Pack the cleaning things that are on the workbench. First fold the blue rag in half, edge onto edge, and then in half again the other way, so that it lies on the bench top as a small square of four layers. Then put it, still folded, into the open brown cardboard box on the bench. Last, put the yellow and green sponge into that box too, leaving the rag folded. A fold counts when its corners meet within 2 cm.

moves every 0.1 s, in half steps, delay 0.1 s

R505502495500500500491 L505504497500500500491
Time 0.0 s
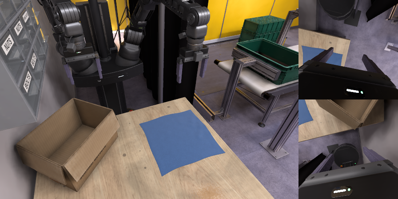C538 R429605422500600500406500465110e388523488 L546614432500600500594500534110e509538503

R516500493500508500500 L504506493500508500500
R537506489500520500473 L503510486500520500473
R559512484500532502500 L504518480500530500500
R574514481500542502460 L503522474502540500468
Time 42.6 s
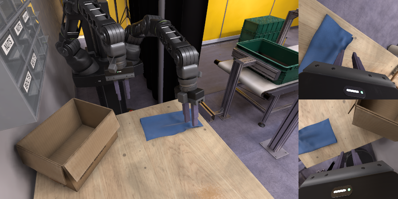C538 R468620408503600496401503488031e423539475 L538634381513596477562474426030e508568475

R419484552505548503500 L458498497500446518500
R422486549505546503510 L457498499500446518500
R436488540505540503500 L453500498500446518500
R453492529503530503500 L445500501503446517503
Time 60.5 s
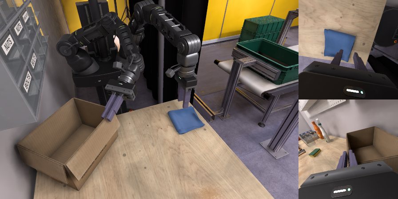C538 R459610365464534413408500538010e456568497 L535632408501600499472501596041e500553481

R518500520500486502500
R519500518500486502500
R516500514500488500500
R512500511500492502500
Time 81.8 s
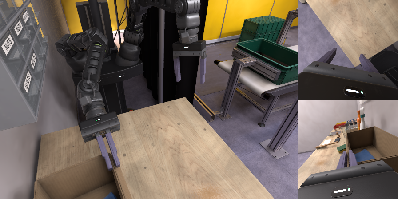C538 R474609316540532414409500458010e440576456 L538599404510597478415520549088e495541490

R539502461495508497500e484514478
R538502463496506499500e480514477
R534498466496504499500e480512477
R527496471496502499500e485506485
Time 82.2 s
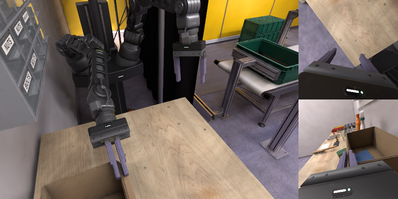C538 R480609310535527411407500464010e436582449 L538599404510597478415520549088e495541490

Re491498492
R517496479
hold
R516496481
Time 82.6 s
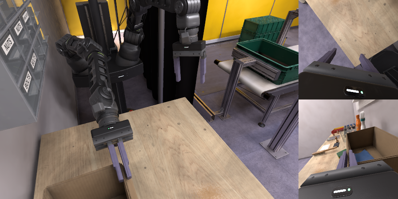C538 R482609309535526410407501464010e434584448 L538599404510597478415520549088e495541490

hold
hold
hold
R515496479
hold
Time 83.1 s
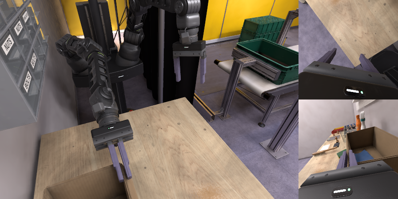C538 R482609309535526410407501464010e434584448 L539599404510597478415520549088e495541490

hold
R516498481
hold
R518498481
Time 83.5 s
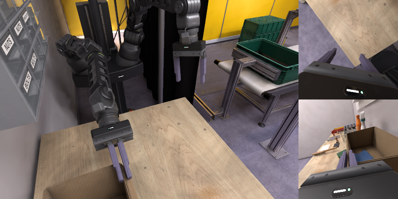C538 R482609308535526410407501464010e434584447 L538599404510597478415520549088e495541490

R526500483502500502500
R532500484
R537498489502498502500
R536498495
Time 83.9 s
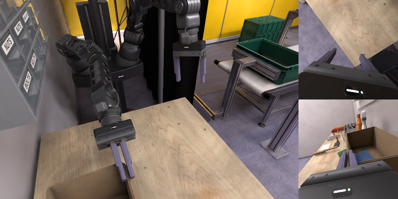C538 R484609309535527410407500464010e435586447 L538599404510597478415520549088e495541490

R532498503 L505502497
R531498507e505450517
R529498510
R526500512
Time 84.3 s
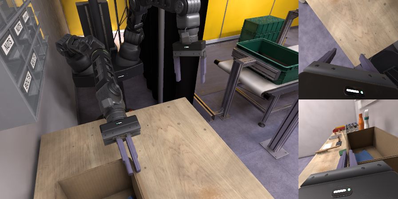C538 R488609314535527410407500463010e437582451 L539599404510597478415520549088e495541490

R523500507e515474526
R520498500e512480521
R511500488502498502500e508492512
R505502477e500500498
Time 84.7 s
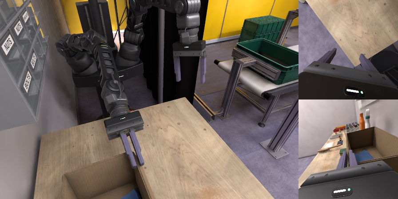C538 R490609318536527411407501463010e439577455 L539599404510597478415520549088e495541490

R507504465500498502500e485504483
R515500460e475506474
R517498459500498502500e477516475
R520498463e480518477
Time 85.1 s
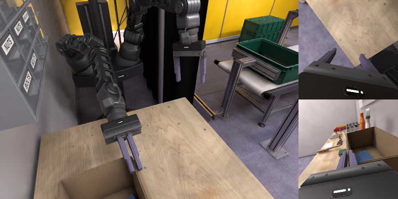C538 R489609314537528411408501462010e436580451 L539599404510597478415520549088e495541490

R522496472
R518496475498500500500
R517496479
hold
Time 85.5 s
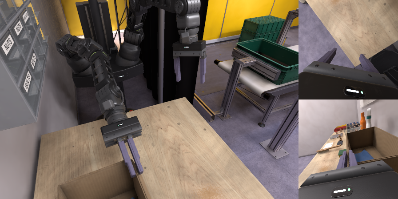C538 R489609312538528412408500461010e435584448 L539599404510597478415520549088e495541490

hold
R523498480
R528498481
R537498487500498502500
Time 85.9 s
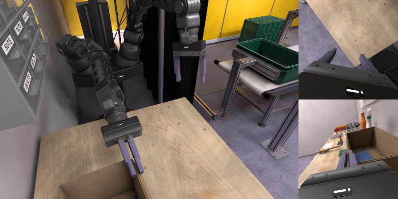C538 R490609312538528412408500461010e435585448 L539599404510597478415520549088e495541490

R544498493500494500500
R545498499498490500500
R540498502498486502500
R536500505502482502500e487454503
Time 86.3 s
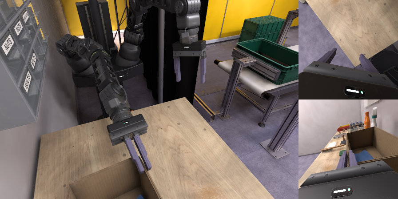C538 R496609315543527414411500455010e435584448 L539599404510597478415520550088e495541490

R526500503502478502500
R522500501502474502500
R518500500502474502500
R516502501499474504500
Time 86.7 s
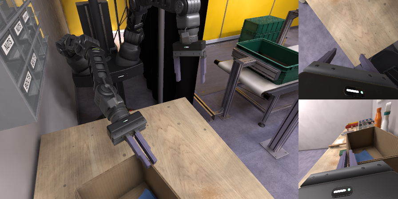C538 R499609319557528423420501441010e433580448 L539599404510597478415520549088e495541490

R516500503500474502500
R512500501500478502500
R511502498500482502500
R509502496500488500500
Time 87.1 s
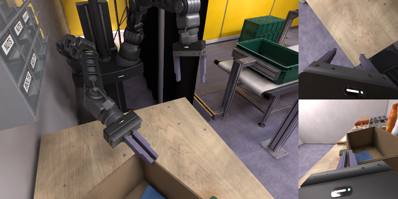C538 R500609321569529433431500428010e429581444 L539599404510597478415520549088e495541490

hold
hold
hold
hold
R504502489
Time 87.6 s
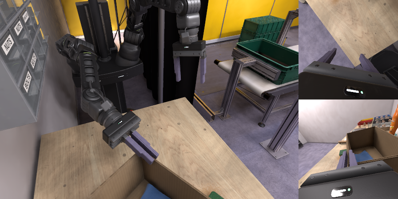C538 R501609322572529437434500425010e427582443 L539599404510597478415520549088e495541490

R504504491
hold
hold
hold
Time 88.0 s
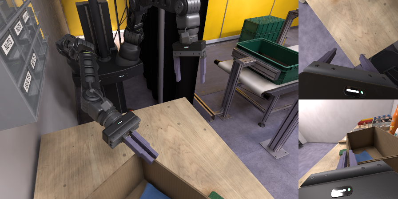C538 R501609323572529437434500425010e427581443 L539599404510597478415520549088e495541490

R506500493498492502500
R508500500498484502500
R510502510500478500500
R512504523500476500500
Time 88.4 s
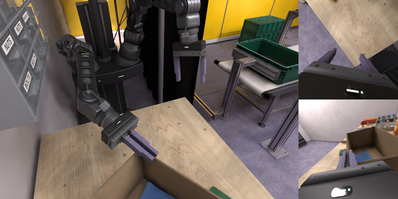C538 R501609324577529443441500419010e426582441 L539599404510597478415520549088e495541490

R514502540500474500500
R515502554500476502500
R513502564500478502500
R510502568500480500500
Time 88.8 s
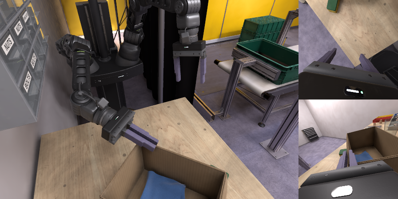C538 R502609334585529457455500411010e425578442 L539599404510597478415520549088e495541490

R506504567500482500500
R504504566500484502500
R502504568502484502500
R500504567502484502500
